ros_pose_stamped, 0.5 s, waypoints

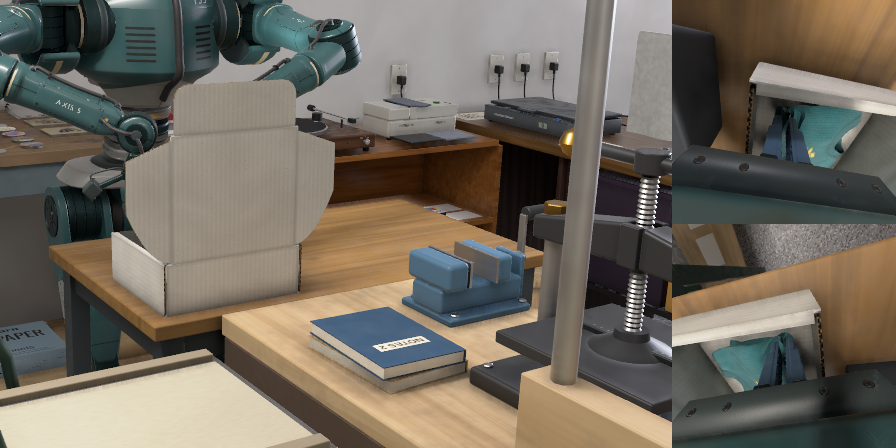R 453 -192 36, 13 10 -99, -99 3 -13, 7. L 455 -85 36, 13 -11 -98, 99 -4 14, 7. Base. Camera 1926 -918 561, -78 57 -27, 58 81 4
right_pose: {position: {x: 0.4527, y: -0.1918, z: 0.0361}, orientation: {x: -0.696, y: 0.713, z: -0.009, w: 0.082}}
right_gripper: {position: 0.0072}
left_pose: {position: {x: 0.4546, y: -0.0845, z: 0.0364}, orientation: {x: 0.723, y: 0.686, z: 0.010, w: 0.086}}
left_gripper: {position: 0.0075}
base: {forward: 0.0000, left: 0.0000, turn_left: 0.000}

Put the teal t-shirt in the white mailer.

right_pose: {position: {x: 0.4541, y: -0.1923, z: 0.0357}, orientation: {x: -0.696, y: 0.715, z: 0.001, w: 0.072}}
right_gripper: {position: 0.0239}
left_pose: {position: {x: 0.4562, y: -0.0838, z: 0.0350}, orientation: {x: 0.723, y: 0.687, z: 0.000, w: 0.075}}
left_gripper: {position: 0.0236}
base: {forward: 0.0004, left: 0.0001, turn_left: 0.000}
